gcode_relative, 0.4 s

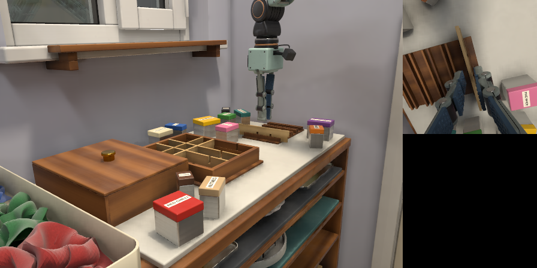R 573 -163 874, 1 0 -100, 0 100 0, 17. Camera 112 670 1080, 62 -74 -27, -77 -64 -3

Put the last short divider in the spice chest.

G91 G1 X-0.1 Y-2.1 Z-5.0 A-0.1 B0.2 C-0.5 S17.0
